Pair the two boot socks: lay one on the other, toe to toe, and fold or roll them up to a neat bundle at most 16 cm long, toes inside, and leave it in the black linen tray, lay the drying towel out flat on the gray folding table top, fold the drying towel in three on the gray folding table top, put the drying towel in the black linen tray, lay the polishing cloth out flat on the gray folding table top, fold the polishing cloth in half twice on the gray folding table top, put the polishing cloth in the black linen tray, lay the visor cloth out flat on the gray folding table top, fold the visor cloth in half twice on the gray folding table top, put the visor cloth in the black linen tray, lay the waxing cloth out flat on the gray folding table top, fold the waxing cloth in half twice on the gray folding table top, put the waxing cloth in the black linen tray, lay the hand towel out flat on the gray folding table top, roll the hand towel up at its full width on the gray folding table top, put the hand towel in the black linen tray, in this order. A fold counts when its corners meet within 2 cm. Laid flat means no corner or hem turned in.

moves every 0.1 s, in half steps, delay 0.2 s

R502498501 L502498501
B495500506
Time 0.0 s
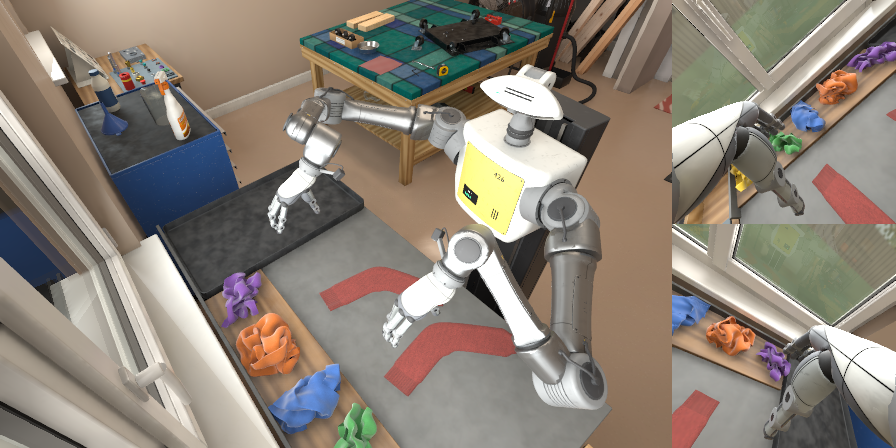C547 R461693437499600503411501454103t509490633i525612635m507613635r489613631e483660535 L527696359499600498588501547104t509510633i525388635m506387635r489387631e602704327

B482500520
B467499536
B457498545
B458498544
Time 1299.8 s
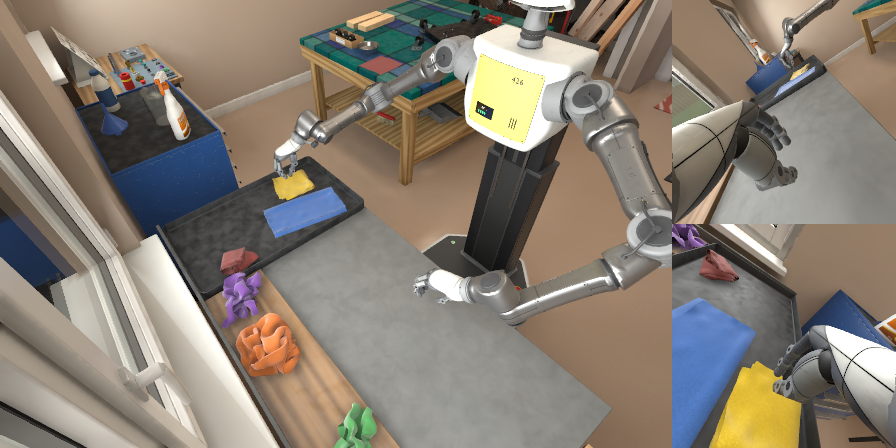C547 R435746558494600501406494465005t517540635i525561635m506561635r489561632e530702621 L552741406477596516576528441035t514475634i524424635m506423635r489423632e657665382

R536468540498470503500
R530472533496474502500
R526482526497482500500
R514490515
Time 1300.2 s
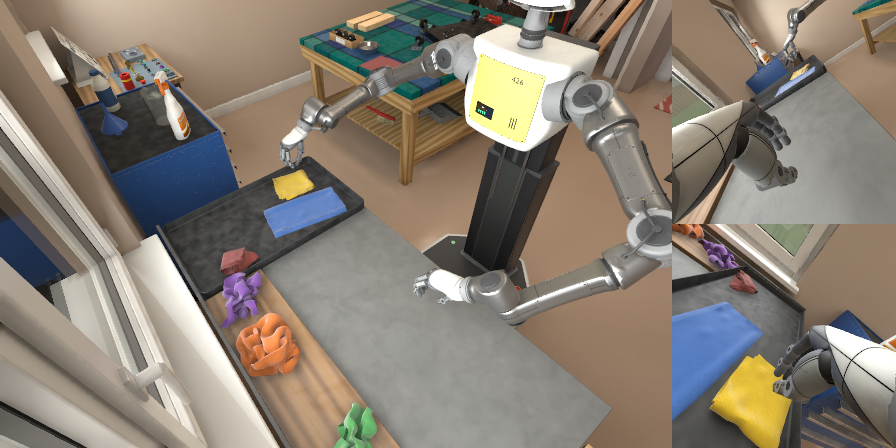C547 R442740566490599498416490446005t517540635i525561635m506561635r489561632e536693636 L552741406477596516576528441035t514475634i524424635m506423635r489423632e657665382

R507496505500496500500
R502498501
R502498501500500500500
R502498501500502500500t500498500i500502500m500501500r500502500
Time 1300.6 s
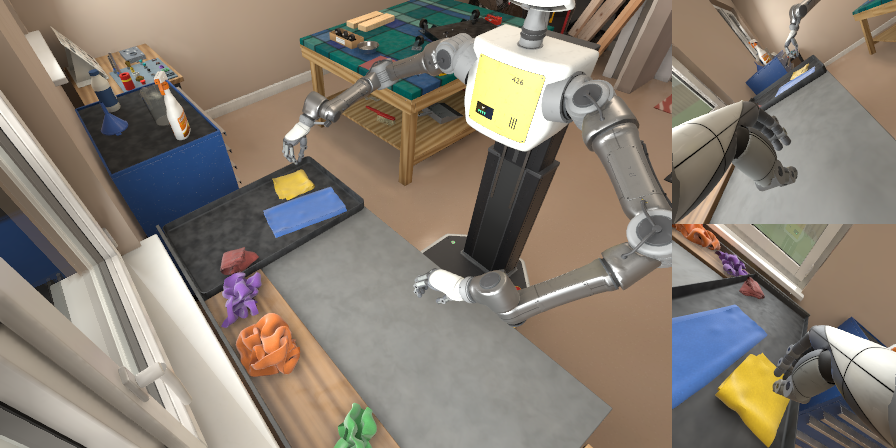C547 R444738569490599496420490441005t517540635i525561635m506561635r489561632e538688641 L552741406477596516576528441035t514475634i524424635m506423635r489423632e657665382

R500500497500508500500t499495500i500506500m500505500r500505500
R494502491501514498500t499492500i500509500m500508500r500508500
R489506485501522498500t498490500i500511500m500510500r500510500
R487510481501528498500t498489499i500511500m500511500r500510500
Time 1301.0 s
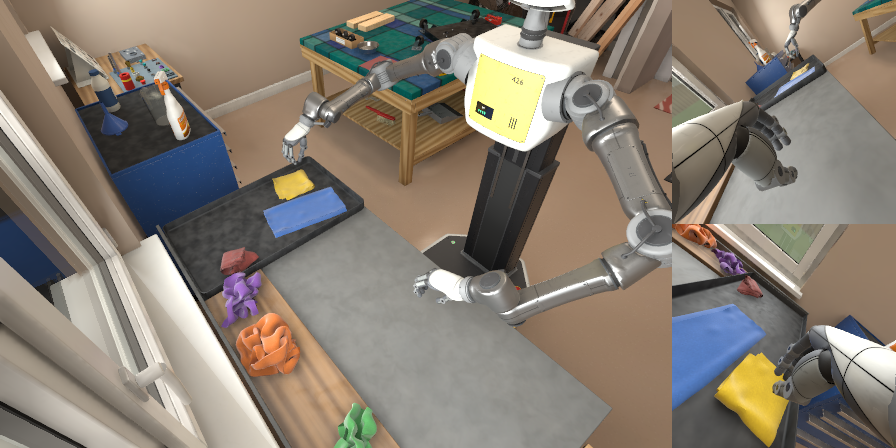C547 R444738568490599497418490444011t516537635i525564635m506564635r489565631e538689641 L552741406477596516576528441035t514475634i524424635m506423635r489423632e657665382

R485514480501532498500t498489499i500511500m500511500r500511500
R485514480504532498500t498490499i500510500m500510500r500511500
R485514482504532498500t499493500
R485514482503532500500
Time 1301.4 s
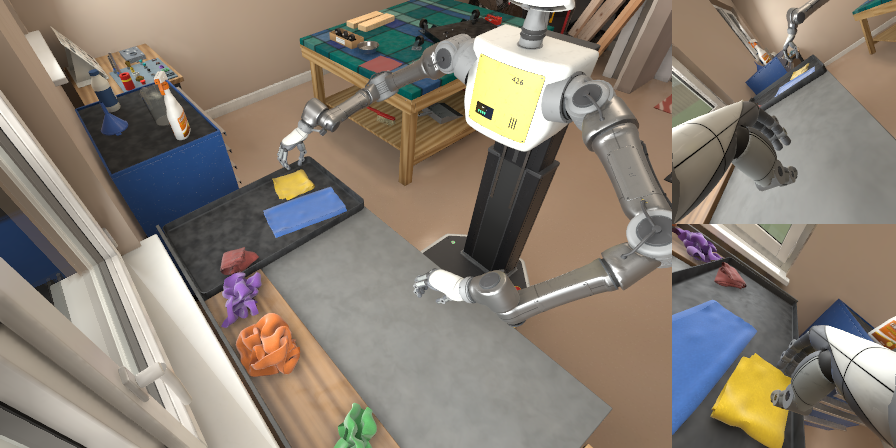C547 R441741564492600499408492462037t514524634i525578635m506578635r489578632e536697633 L552741406477596516576528441035t514475634i524424635m506423635r489423632e657665382

R485516482503532500500r500501500
R484518481504530498500
R485518480504532498500
R485518480504532498500e478520441
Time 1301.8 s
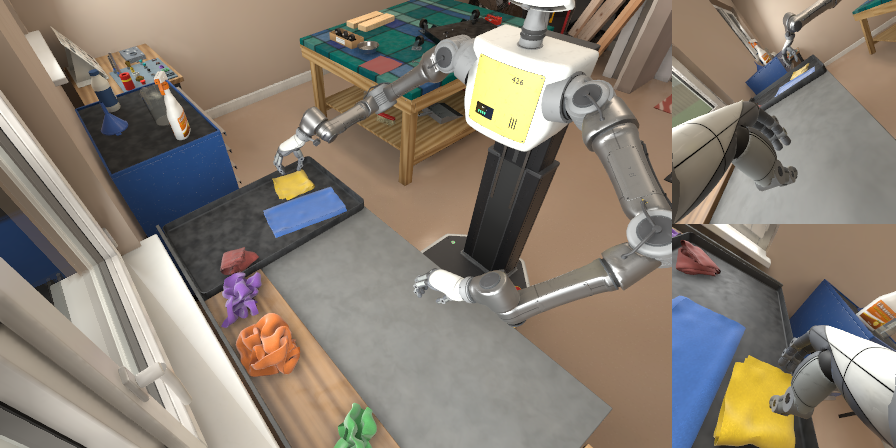C547 R437745561494600503401494484047t513519634i525583635m506582635r489583632e534705622 L552741406477596516576528441035t514475634i524424635m506423635r489423632e657665382

R485518480501532498500
R485518482501532498500
R488520482504532498500
R488520482504530498500
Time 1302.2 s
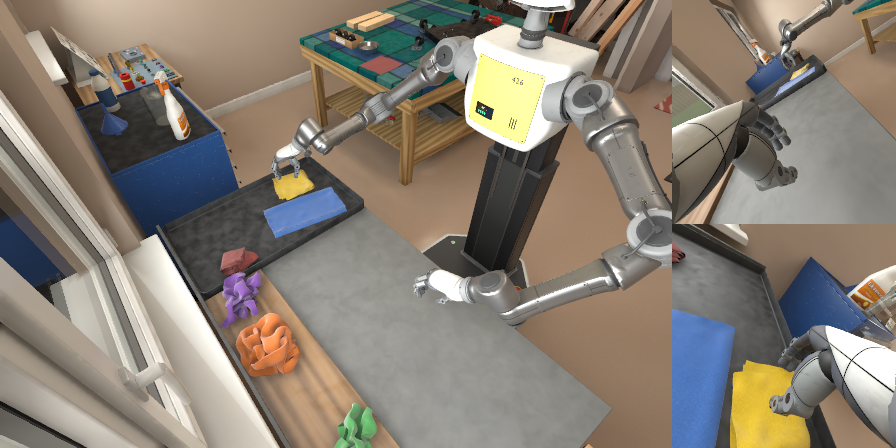C547 R433749556497600505400497508047t513519634i525583635m506582635r489583632e530709610 L552741406477596516576528441035t514475634i524424635m506423635r489423632e657664382

R487524484501530498500
R486526485501532498500
R486526485501532498500
R486526485501530498500
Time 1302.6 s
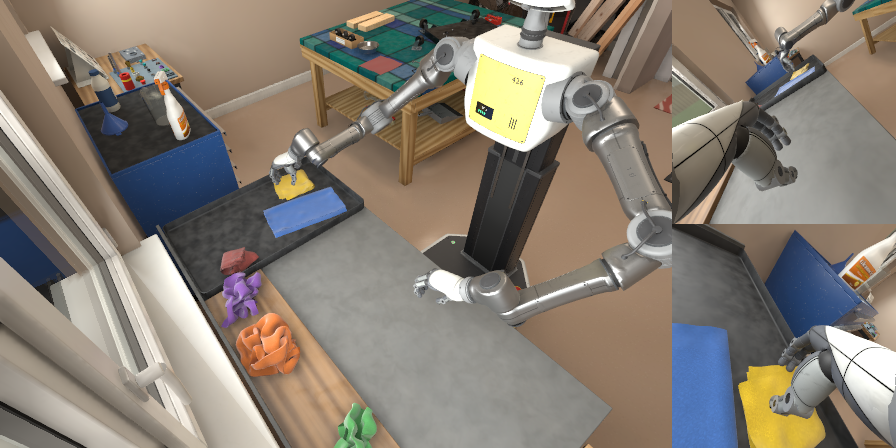C547 R430754553500600506405499530047t513519634i525583635m506582635r489583632e527712597 L552741406477596516576528441035t514475634i524424635m506423635r489423632e657664382

R489522488501526498500
R494516491501518498500
hold
R502500501500504500500
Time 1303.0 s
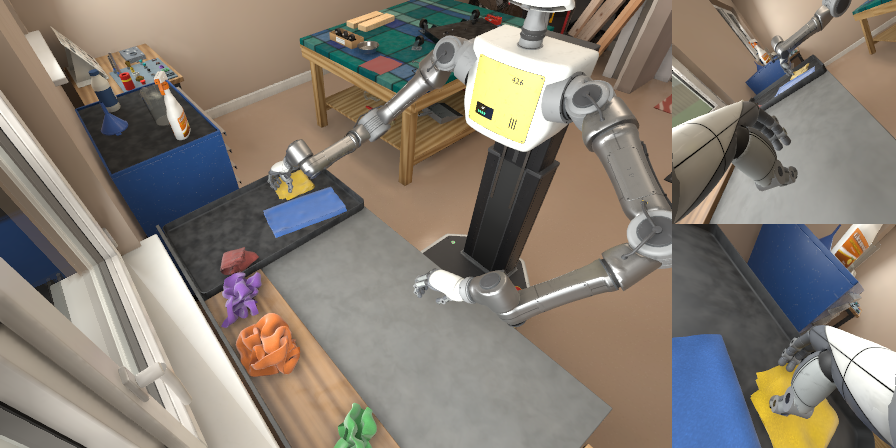C547 R427760549504600507413500549047t513519634i525583635m506582635r489583632e524712585 L552741406477596516576528441035t514475634i524424635m506423635r489423632e657664382

hold
R502498501500500500500
R501500498
R501504496
R501508496
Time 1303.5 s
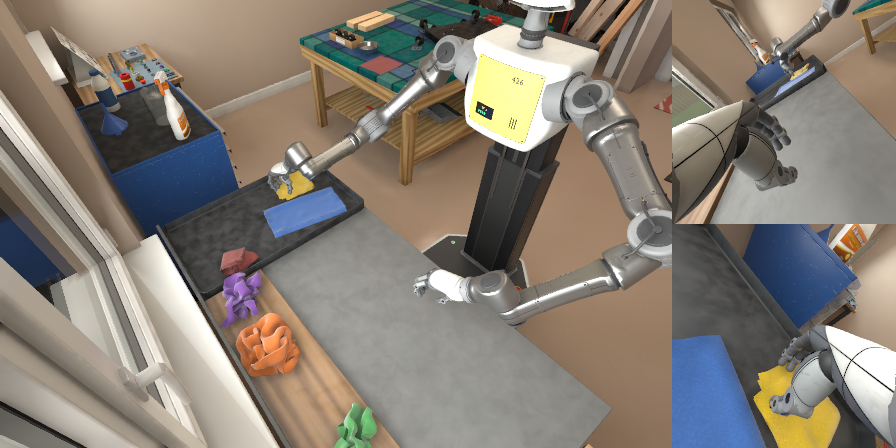C547 R427760549504600507414500552047t513519634i525583635m506582635r489583632e523712582 L552741406477596516576528441035t514475634i524424635m506423635r489423632e657664382

R499510494
R499510494
R500506497
R500500500
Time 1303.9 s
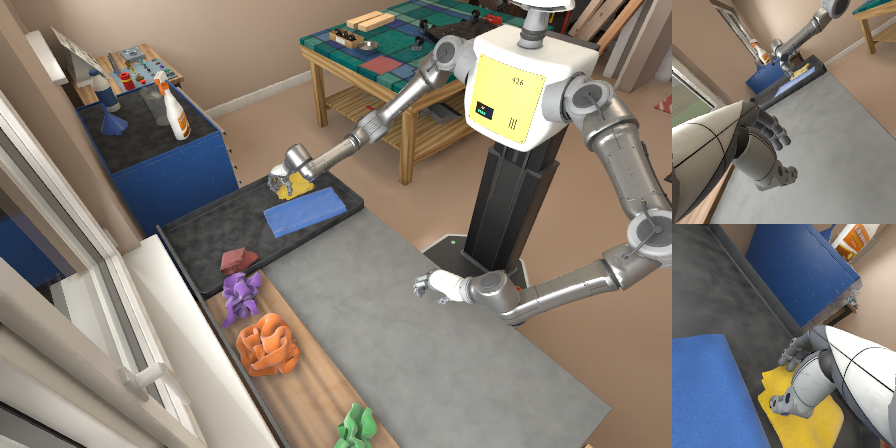C547 R427762548504600507414500551047t513519634i525583635m506582635r489583632e523712581 L552741406477596516576528441035t514475634i524424635m506423635r489423632e657664382

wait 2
R502498501
R502500501
R502502501
R502502501
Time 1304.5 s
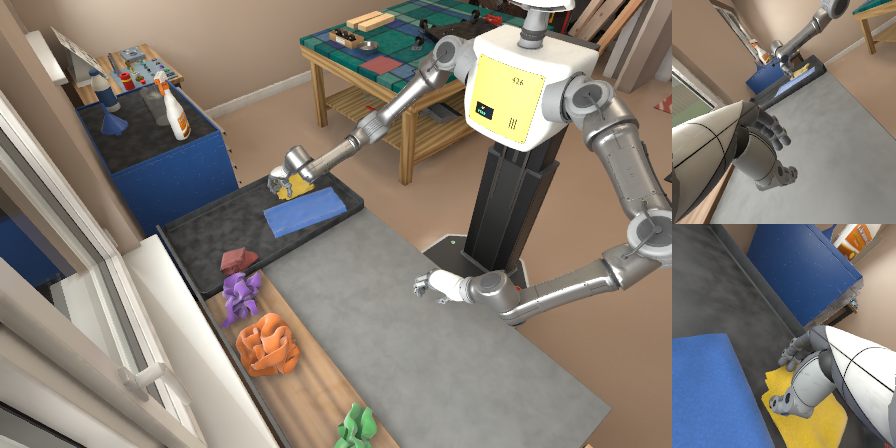C547 R427763547504600507414500551047t513519634i525583635m506582635r489583632e523712580 L552741406477596516576528441035t514475634i524424635m506423635r489423632e657664382

R502502501
R502504501
hold
R502502501
hold
Rm500501500
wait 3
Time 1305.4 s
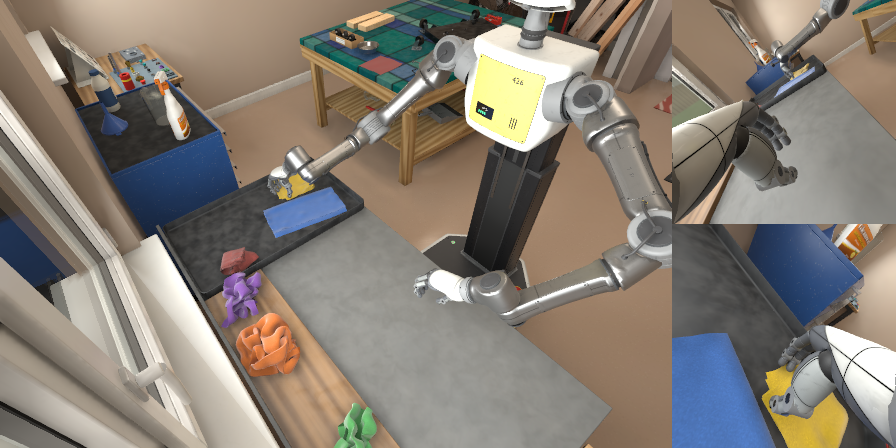C547 R427763547505600507414501551047t513519634i525583635m506582635r489583632e523712580 L552741406477596516576528441035t514475634i524424635m506423635r489423632e657665382

R502502501498500499500
R502502501498500496500t500501501
hold
hold
hold
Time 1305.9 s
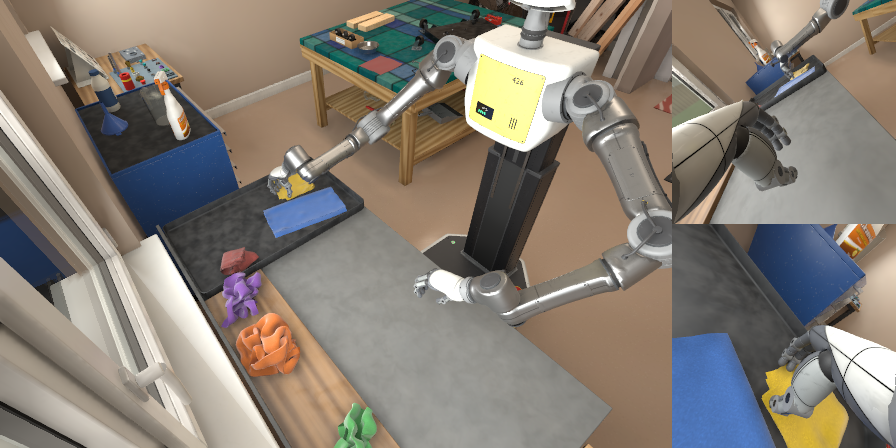C547 R427763547506600506414502551047t513519634i525583635m506583635r489583632e522712580 L552741406477596516576528441035t514475634i524424635m506423635r489423632e657665382

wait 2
Rt501503499m500499500r500498500
Rt501507499i500496500m500495500r500495500
Ri500492500m500492500r500492500
Ri500489500m500494500r500494500
R503504502t500503500i500496500m500495500r500494500
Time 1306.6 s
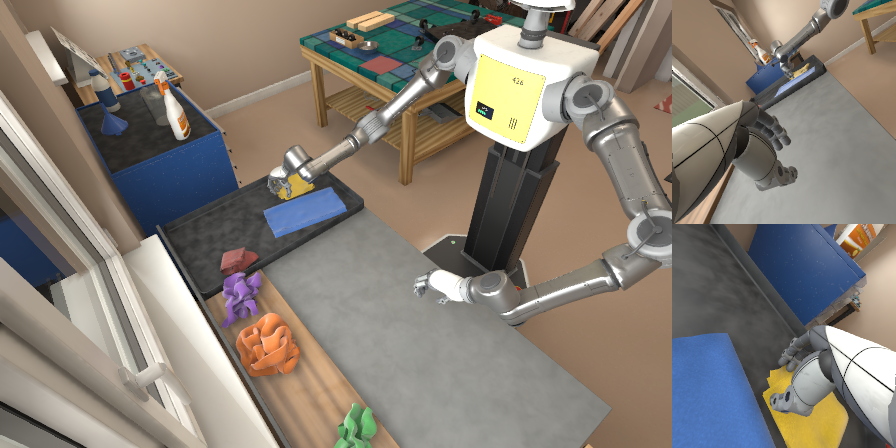C547 R427763547506600506414502551041t514523634i525582635m506580635r489580632e522712580 L552741406477596516576528441035t514475634i524424635m506423635r489423632e657665382

Rt500503500i500496500m500496500
hold
Rt500504500m500499500r500498500
Rt501518495i499490497m500495498r500496500
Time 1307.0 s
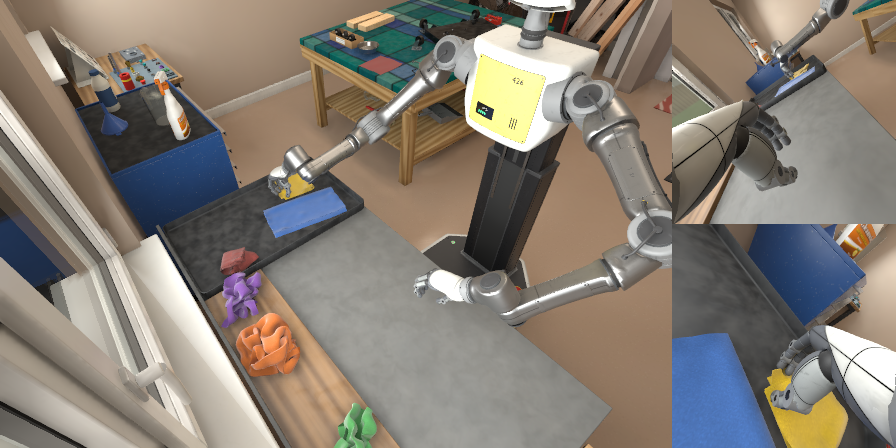C547 R427763547506600506414502551032t515526634i525575635m506574635r489573632e522712580 L552741406477596516576528441035t514475634i524424635m506423635r489423632e657664382

Rt503531490i498483495m500491497r500496500
Rt502527491r500496500
Rt500510497i500494499m500495499r500497500
Rt498500501i500498501m500498501r500496500
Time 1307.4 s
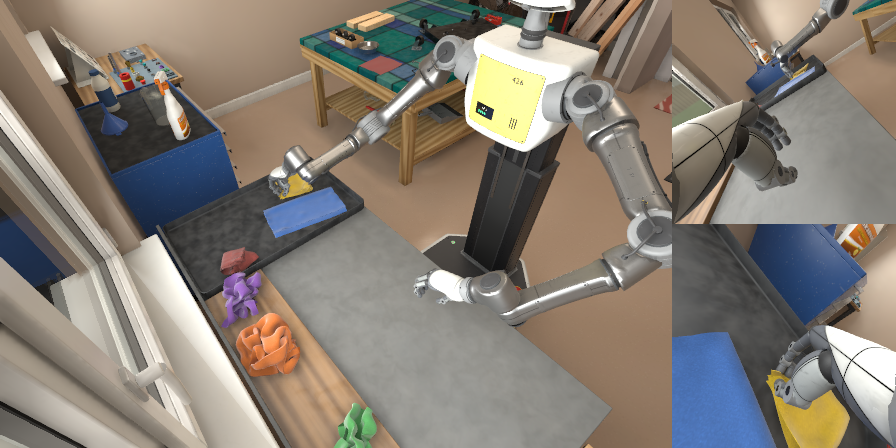C547 R427764547506600506414502551002t518547629i523563632m506567633r489569631e522712580 L552741406477596516576528441035t514475634i524424635m506423635r489423632e657665382

Rt498496502i500499501m500499501r500496500
Rt498494502i500500501r500496500
Rt498494503m500499501r500496500
Rt498495502i501501501m500500501
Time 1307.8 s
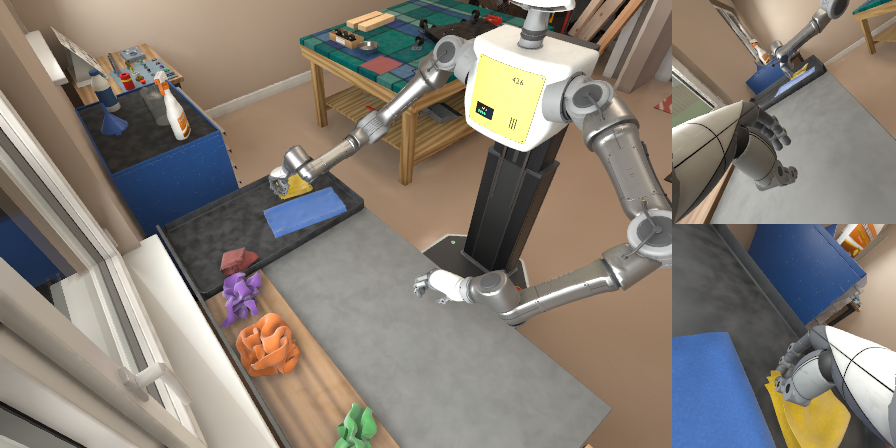C547 R427764547506600506414502551002t518545630i524563634m506565634r489565632e522712580 L552741406477596516576528441035t514475634i524424635m506423635r489423632e657664382

Rt498495502
Rr500498500
R502494501t499495502
R502480501
R502466504499496502500
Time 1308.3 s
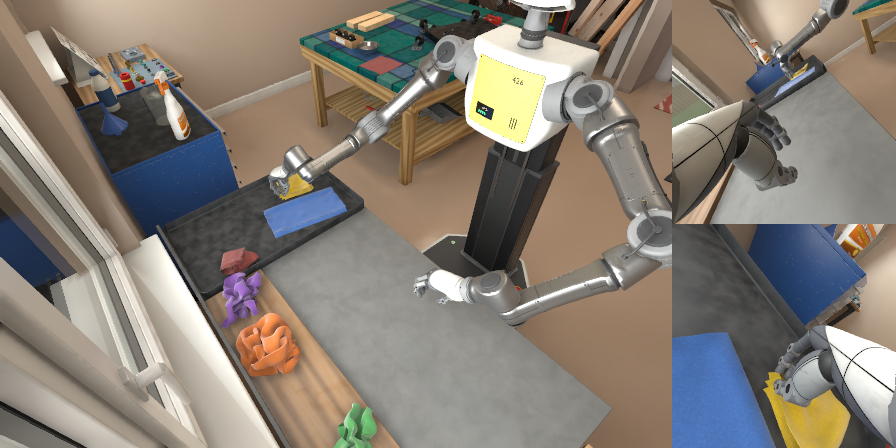C547 R427764547506600506414502551006t517541632i525563635m506564635r489562632e522712580 L552741406477596516576528441035t514475634i524424635m506423635r489423632e657664382

R502458504498488503500m500499500r500499500
R506462509498478503500t499497501i500503501m500503501r500507500
R511466512498472503500t499493501i500507501m500506501r500509499
R500508500500508500500t499493500i500508500m500508500r500509499
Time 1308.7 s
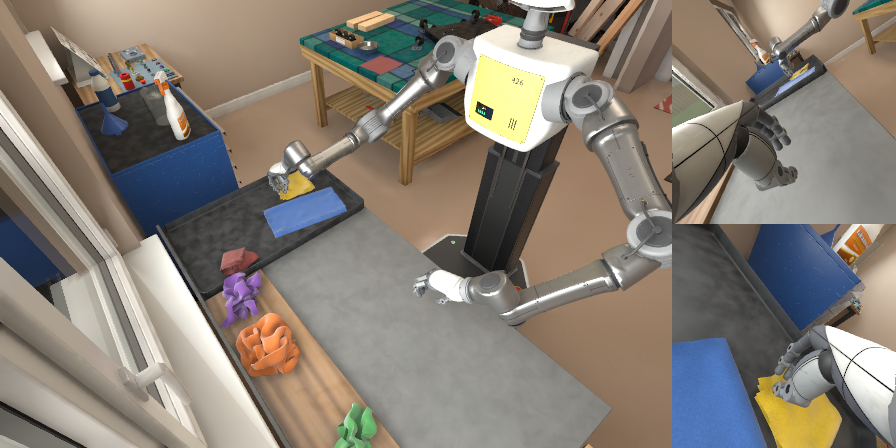C547 R427758548505600505412502548010t516537634i525564635m506565635r489560632e522712583 L552741406477596516576528441035t514475634i524424635m506423635r489423632e657664382

Rm500505500r500507500
hold
R501498498t500499500
hold
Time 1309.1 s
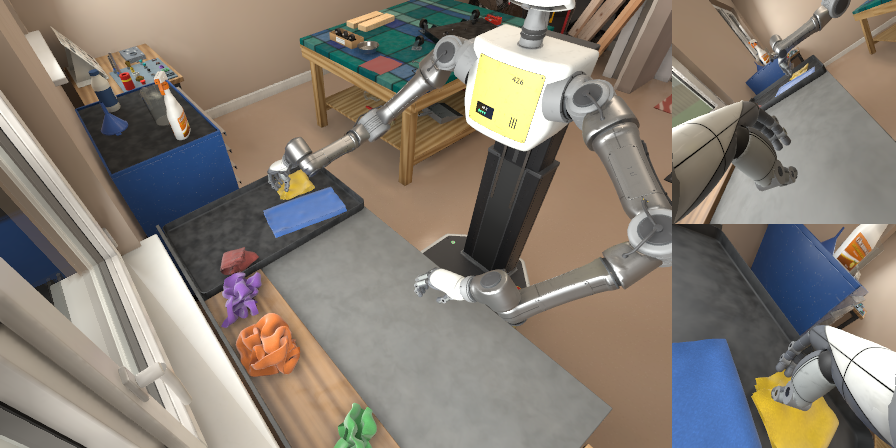C547 R427757548504600505411502546025t515530634i525571635m506572635r489570631e523712583 L552741406477596516576528441035t514475634i524424635m506423635r489423632e657664382

R503498502500502500500t500498500i500502500m500502500r500502500
R500500503500508500500
R500500500502516501500
R500500500502524504500
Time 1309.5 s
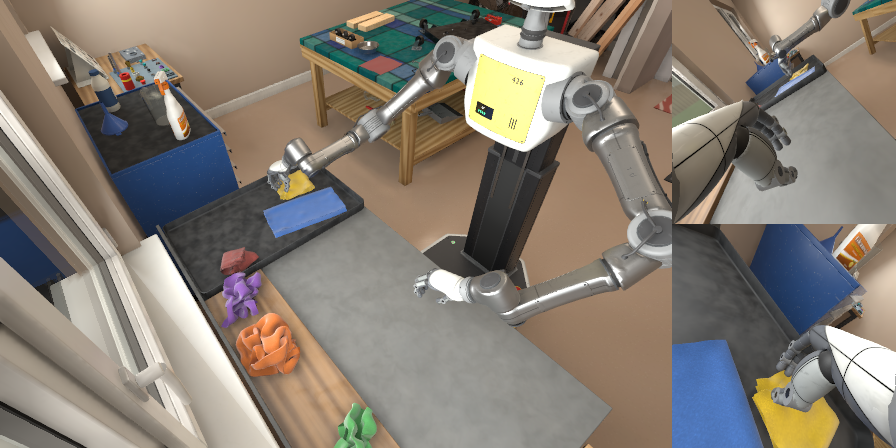C547 R427757548504600505412501547027t515529634i525572635m506572635r489573631e523712583 L552741406477596516576528441035t514475634i524424635m506423635r489423632e657664382

R500500500502528504500
R499500502502530504500
R499500502502530504500
R500500503504530505500
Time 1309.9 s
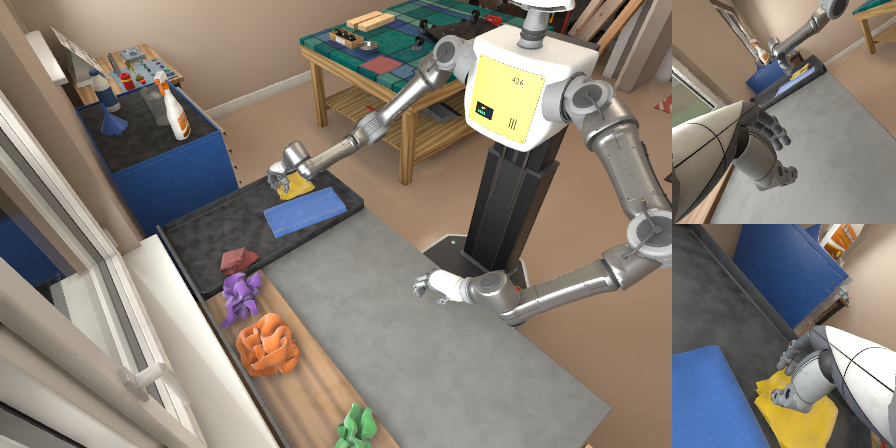C547 R426758548503600505420499560030t515528634i525574635m507574635r489574631e522712578 L552741406477596516576528441035t514475634i524424635m506423635r489423632e657664382

R500500503504530505500
R500500503502530504500
R500500503502530504500
R500500503502530504500
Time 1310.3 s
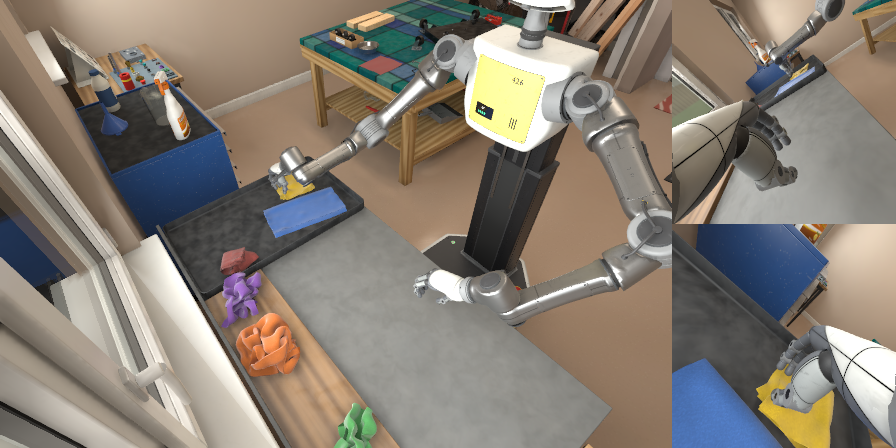C547 R426758548502600507436496576030t515528634i525574635m507574635r489574631e520710570 L552741406477596516576528441035t514475634i524424635m506423635r489423632e657664382

R500502503502530504500
R500502503504530505500
R499500502504530505500
R499500502502530504500
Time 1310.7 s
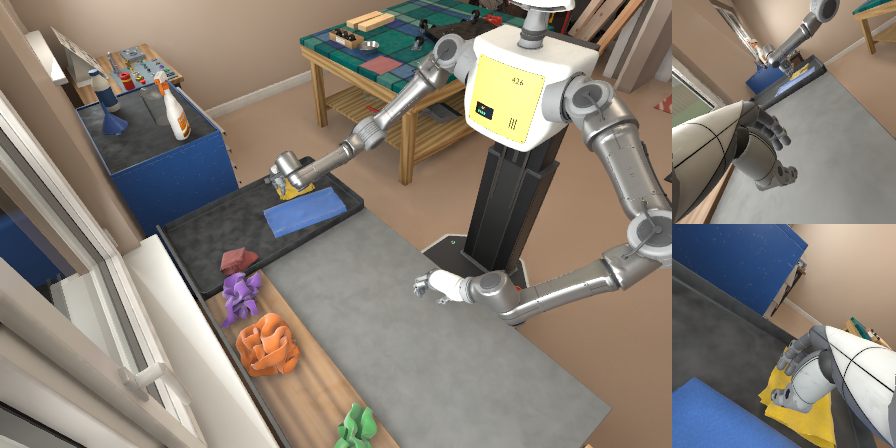C547 R425759548500600507454494589030t515528634i525574635m507574635r489574631e518707563 L552741406477596516576528441035t514475634i524424635m506423635r489423632e657664382

R500500503502530504500
R500502503502530504500
R502500501502526504500
R502498501502520504500
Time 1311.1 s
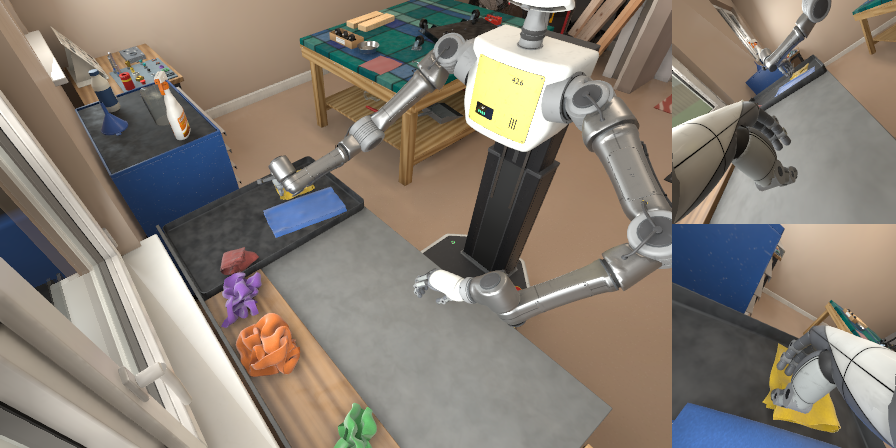C547 R424759549499600509476491597030t515528634i525574635m507574635r489574631e514702554 L552741405477596516576528441035t514475634i524424635m506423635r489423632e657664382

R503498502502514501500
R503496502500508500500
hold
hold
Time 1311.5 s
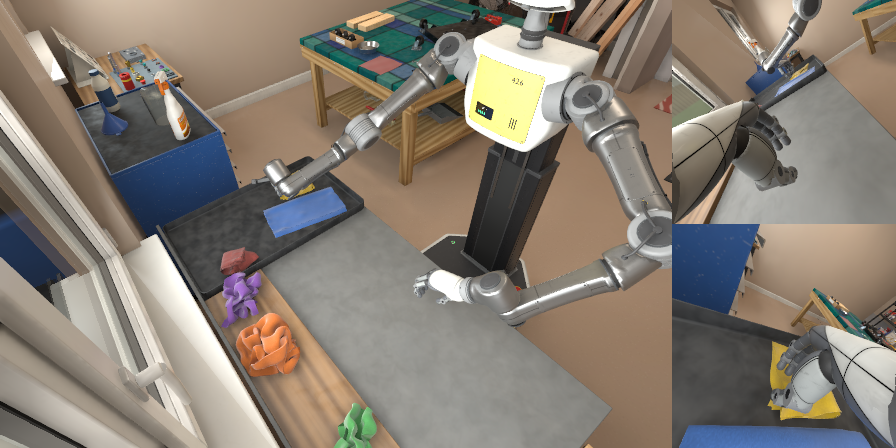C547 R424760549498599511491489599030t515528634i525574635m507574635r489574631e511694546 L552741405477596516576528441035t514475634i524424635m506423635r489423632e657664382

hold
hold
R507496505
hold
hold
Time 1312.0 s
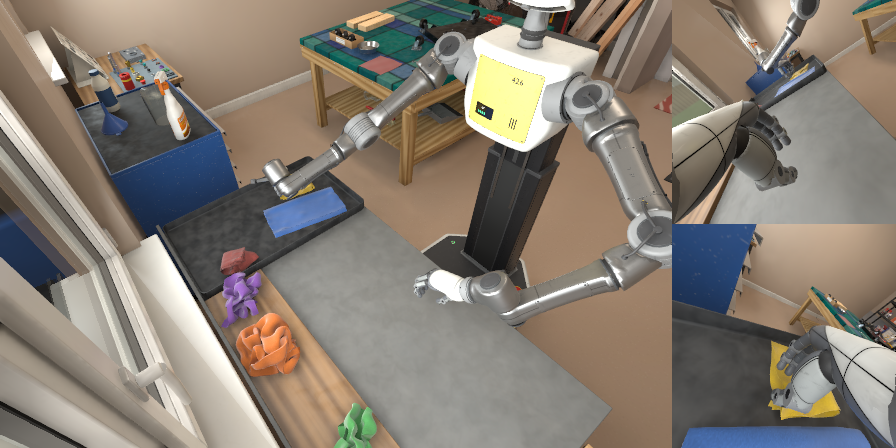C547 R423760549499599511493489599030t515528634i525574635m507574635r489574631e510693545 L552741406477596516576528441035t514475634i524424635m506423635r489423632e657664382

R505496503
hold
hold
R503502502
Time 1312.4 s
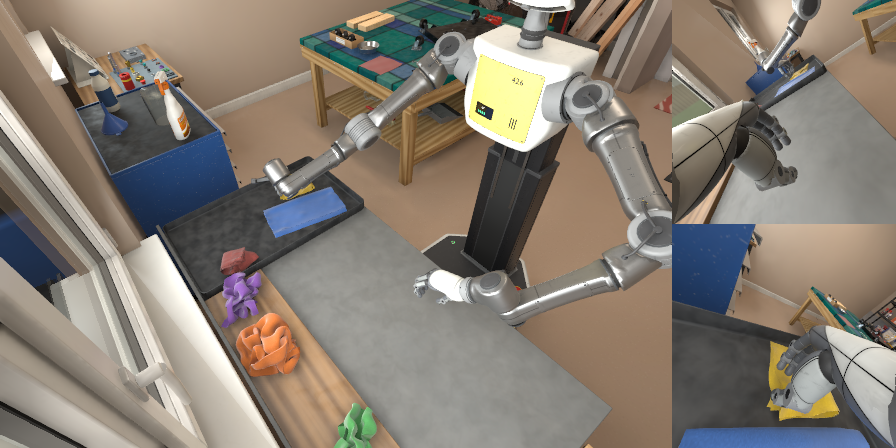C547 R424760549499599511492489599030t515528634i525574635m507574635r489574631e511694546 L552741406477596516576528441035t514475634i524424635m506423635r489423632e657664382

R503508502
R504510501
R504508501
R504504501
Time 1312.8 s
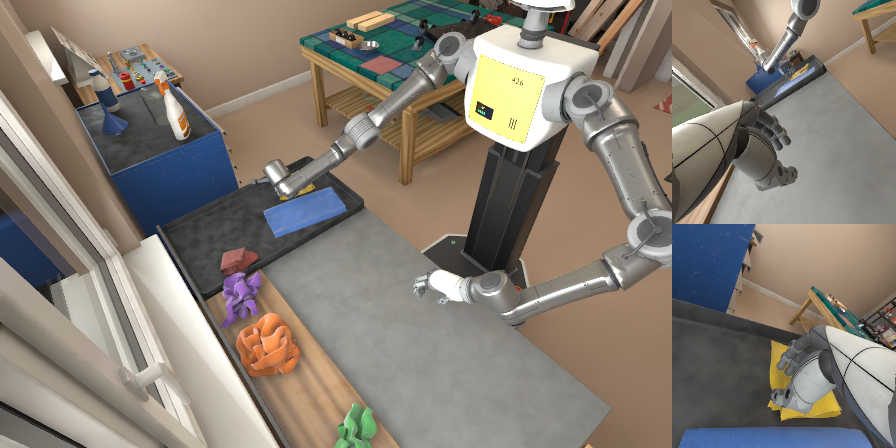C547 R424761549499599511493489599030t515528634i525574635m507574635r489574631e511694546 L552741406477596516576528441035t514475634i524424635m506423635r489423632e657664382

R505500503
hold
hold
hold
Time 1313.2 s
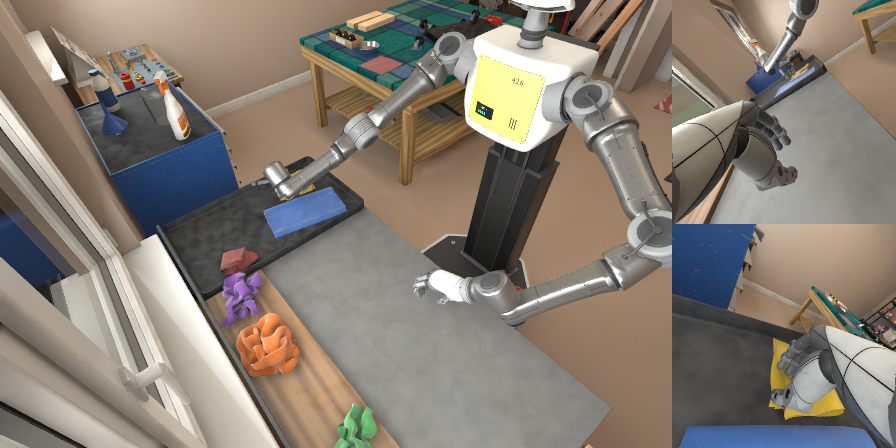C547 R424762549499599511492489599030t515528634i525574635m507574635r489574631e510692544 L552741405477596516576528441035t514475634i524424635m506423635r489423632e657664382

R506498502
R506500502
R504502501
R503502502
hold
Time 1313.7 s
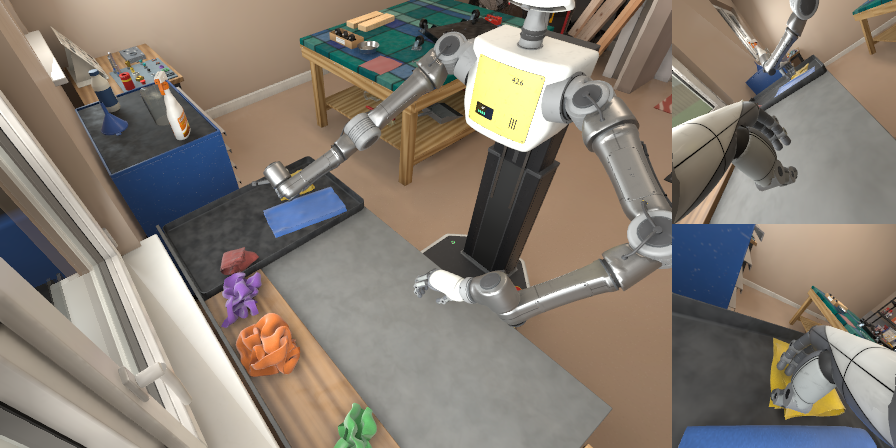C547 R424763549499599511492489599030t515528634i525574635m507574635r489574631e511693544 L552741406477596516576528441035t514475634i524424635m506423635r489423632e657664382

Rt500499500
hold
R507502505
hold
Rt500498501
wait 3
R508502503500500500500
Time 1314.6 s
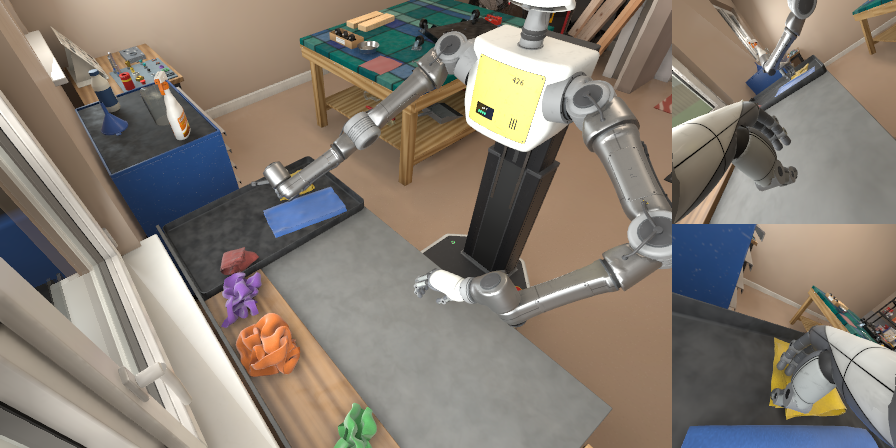C547 R423763549498599511492489599029t515528634i525574635m507574635r489574631e510691543 L552741405477596516576528441035t514475634i524424635m506423635r489423632e657664382

R507502505497500500500
R507500505
Rt499497501
R507502505
Rt499497500
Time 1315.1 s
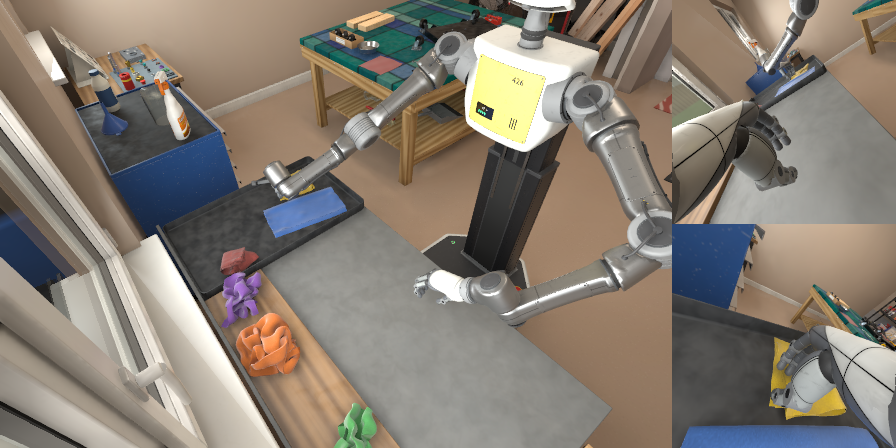C547 R423763549498600509492491599029t515528634i525574635m507574635r489574631e510693545 L552741405477596516576528441035t514475634i524424635m506423635r489423632e657664382

R508502503
hold
hold
hold
hold
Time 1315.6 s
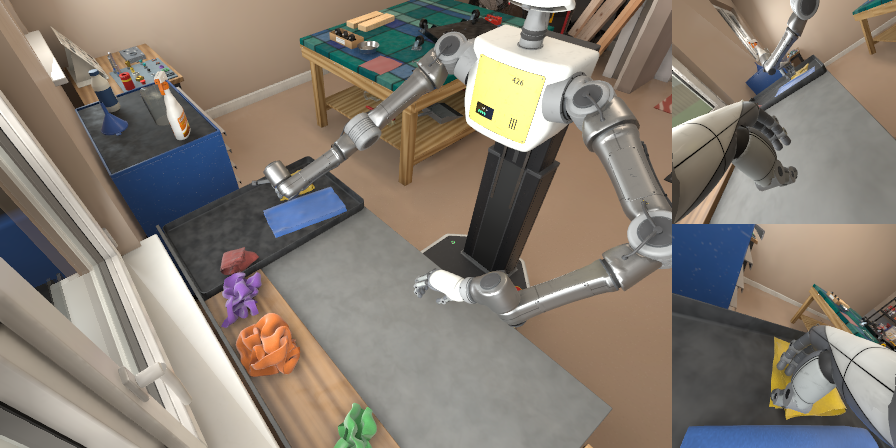C547 R424763549498600509493491599030t515528634i525574635m507574635r489574631e511693545 L552741405477596516576528441035t514475634i524424635m506423635r489423632e657664382

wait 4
R505502503
hold
hold
hold
R506502502498500499500
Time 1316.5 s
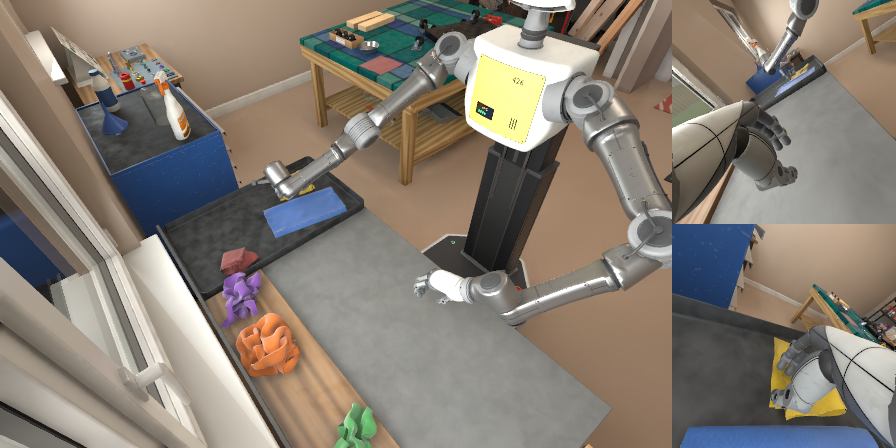C547 R423763549498600509493491599030t515528634i525574635m507574635r489574631e510693544 L552741405477596516576528441035t514475634i524424635m506423635r489423632e657664382

R508502503496500499500
R507502505
hold
hold
hold
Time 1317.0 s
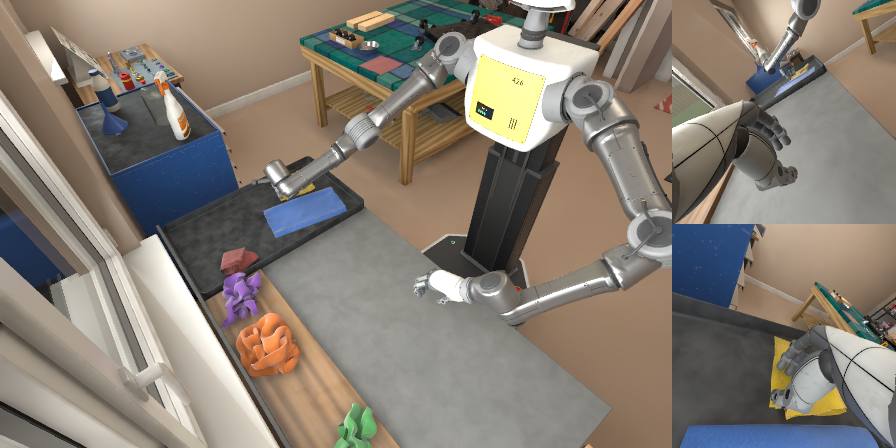C547 R424763549498600507493493599030t515527634i525574635m507574635r489574631e511694546 L552741405477596516576528441035t514475634i524424635m506423635r489423632e657664382

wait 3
R505502503497500500500
R505502503496500499500t500498501
hold
hold
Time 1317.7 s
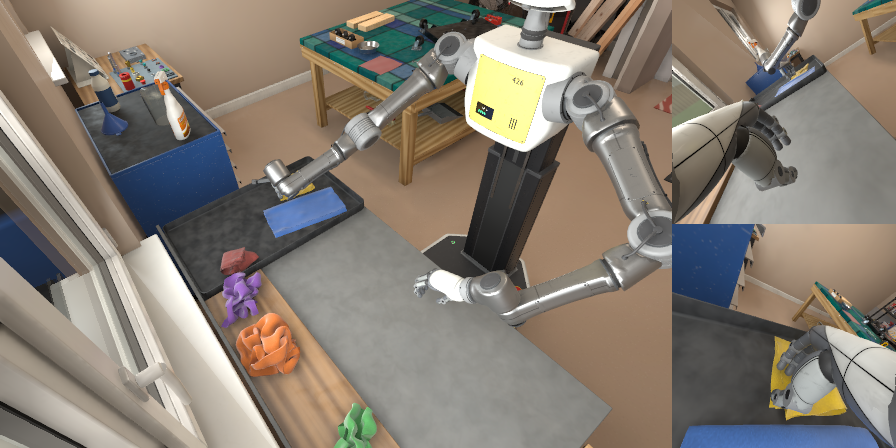C547 R424763549498600506493494600030t515527634i525574635m507574635r489574631e511694546 L552741405477596516576528441035t514475634i524424635m506423635r489423632e657664382

hold
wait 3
R505502503497500500500t500498500
R507502505496500499500
hold
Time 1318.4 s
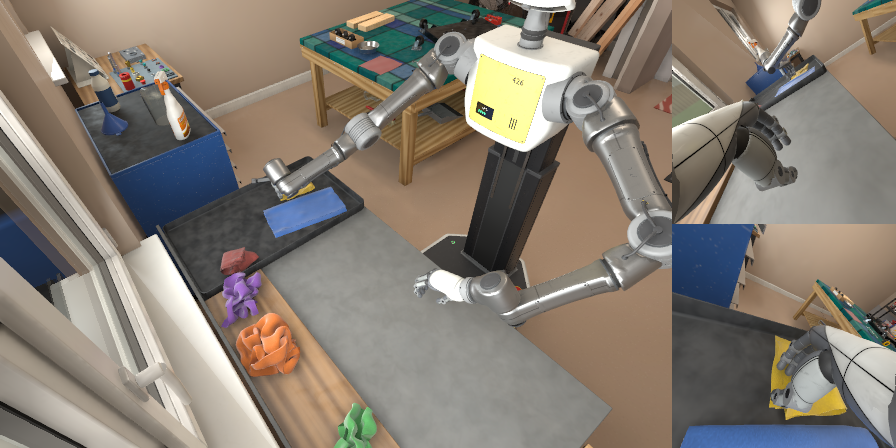C547 R424763549499600505493495600030t515528635i525574635m507574635r489574631e511695547 L552741405477596516576528441035t514475634i524424635m506423635r489423632e657664382

hold
hold
R504502501
hold
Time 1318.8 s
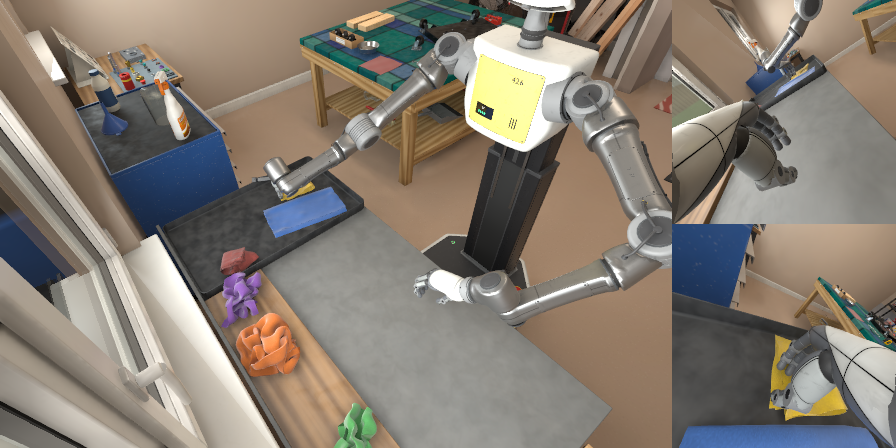C547 R424763549499600503493497600031t515527634i525574635m507574635r489574631e511696548 L552741406477596516576528441035t514475634i524424635m506423635r489423632e657664382

Rt500499500
R505502503t500499500
Rt500500501
Rt500500501
R503498502
Rt500500499
Rt500500499
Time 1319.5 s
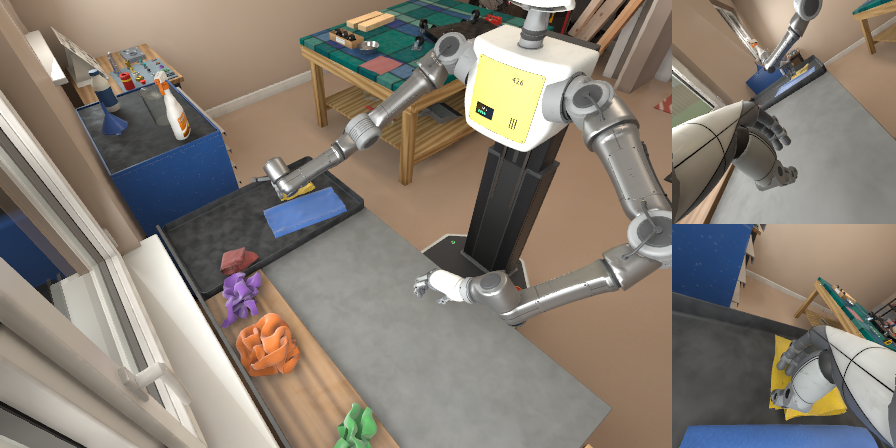C547 R424763549499600503493497600030t515527635i525574635m507574635r489574631e511695548 L552741405477596516576528441035t514475634i524424635m506423635r489423632e657664382

hold
Rt500498500i500502501m500502501r500502500
R505502503t499495500i500505500m500507500r500506500
Rt499491500i500508500m500511500r500509500
R505504503t498488500i500510500m500516500r500511500
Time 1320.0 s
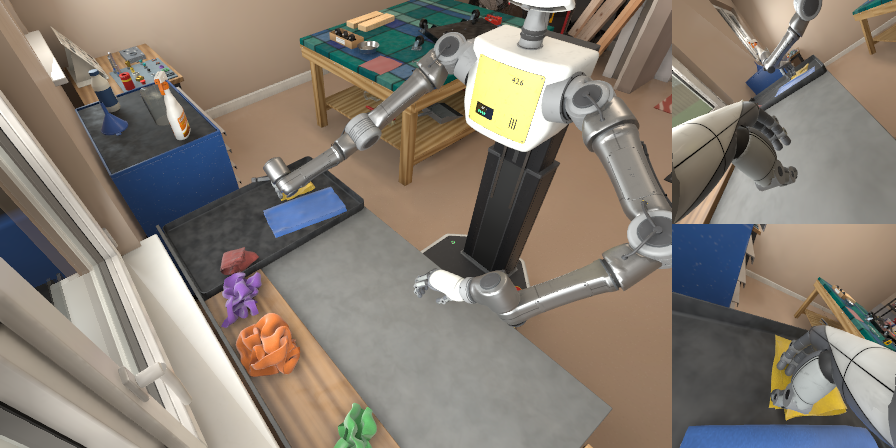C547 R424763549499600503493497600032t515527634i525575636m506574635r489575631e511695548 L552741406477596516576528441035t514475634i524424635m506423635r489423632e657664382

R505504503497498500500t498487500i500508500m500515500
Rt498488500m500511500
Rt498490500
R504502501t499491500
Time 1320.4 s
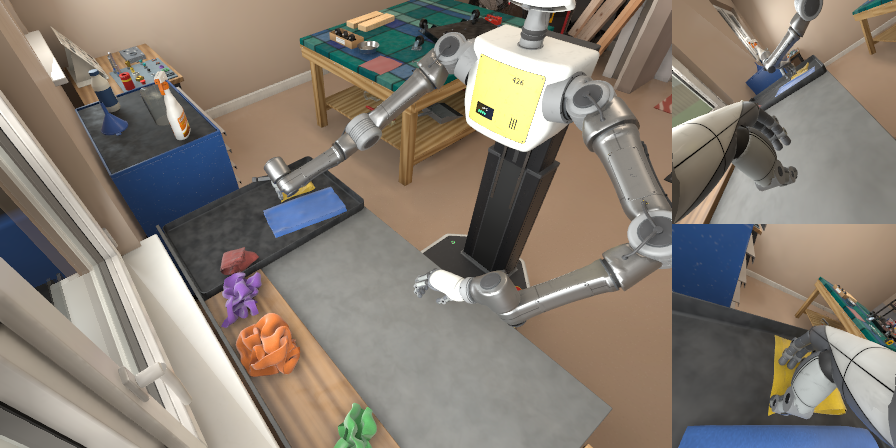C547 R424763549499600502492498600053t513518634i525586635m506590635r489587631e511696549 L552741405477596516576528441035t514475634i524424635m506423635r489423632e657664382

R504500501m500501501
R503494500t499500500i500499500m500503501r500499500
R503484500503500500500t501512500i500495500m500498501r500497500
R503470502t502525497i499489499m500494499
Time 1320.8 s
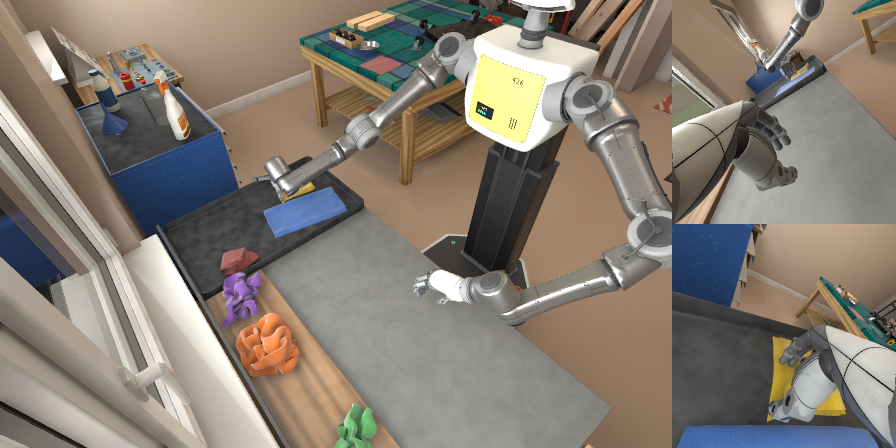C547 R424763549499600502492498600063t512510634i525587635m507593635r489587631e512697550 L552741405477596516576528441035t514475634i524424635m506423635r489423632e657665382

R503464502t503533493i499484497m500490498
R503476502t499493500i500505500m500496500r500502500
R503492502r500503500
hold
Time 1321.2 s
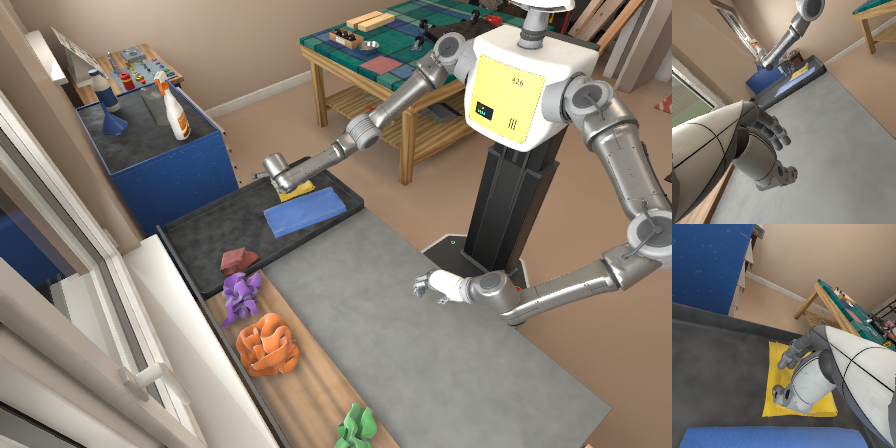C547 R424758549499600503492497600026t517538630i524573633m506586634r489584631e512698551 L552741406477596516576528441035t514475634i524424635m506423635r489423632e657664382

hold
hold
hold
hold
R502498501
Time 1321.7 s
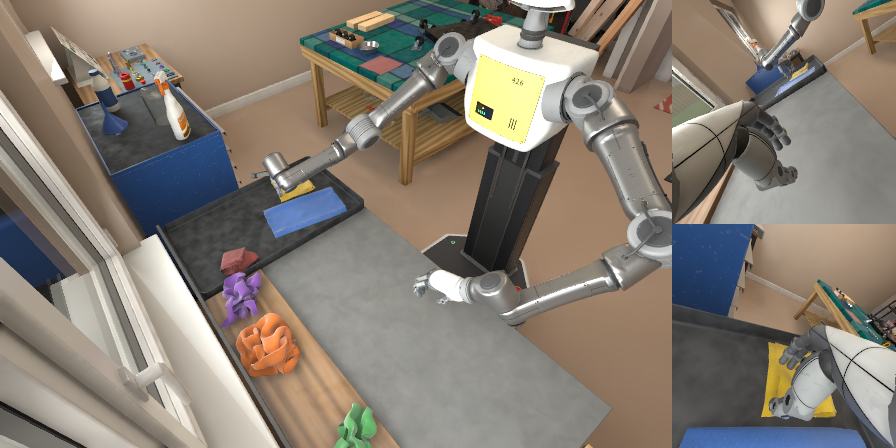C547 R424758549499600503492497600055t513515634i525586635m507587635r489587631e512697551 L552741406477596516576528441035t514475634i524424635m506423635r489423632e657664382

hold
hold
hold
R503494502500494500500
R504486505500486500500
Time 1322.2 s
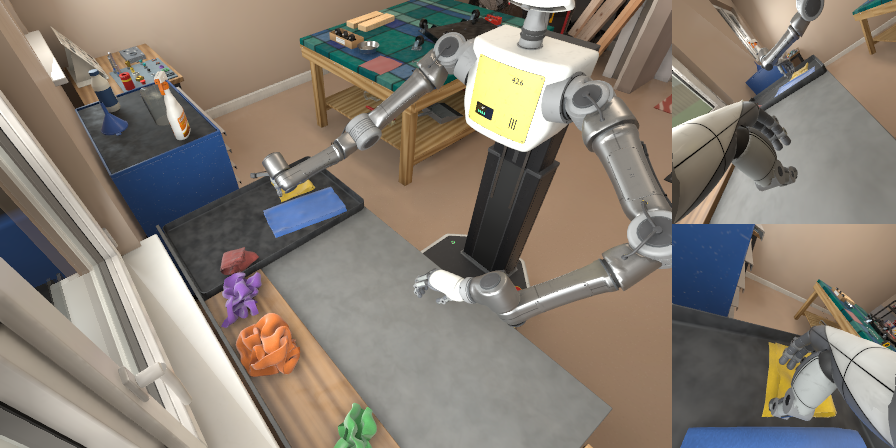C547 R424758549499600503492497600055t513515634i525586635m507587635r489587631e512697551 L552741405477596516576528441035t514475634i524424635m506423635r489423632e657664382

R504480508500478500500
R504478508500470497500
R507478507500468497500
R509478509501468498500
